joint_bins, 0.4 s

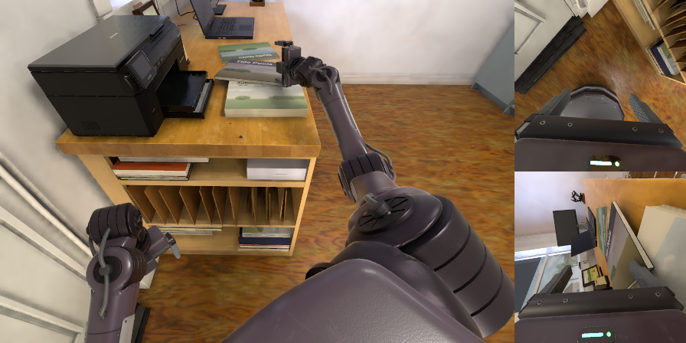R joints 32 48 16 60 -25 -21 -55, 677 -710 893, 90 -39 -21, -19 9 -98, 108. L joints 17 -8 -37 96 10 -114 28, 441 -30 653, 0 0 -100, 0 -100 0, 110. Torso joints 514. Head -44 46. Camera 111 -57 1226, 50 -48 -72, -69 -72 0

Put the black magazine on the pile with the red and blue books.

61 133 183 180 95 132 154 255 128 128 129 128 128 128 128 255 128 128 128
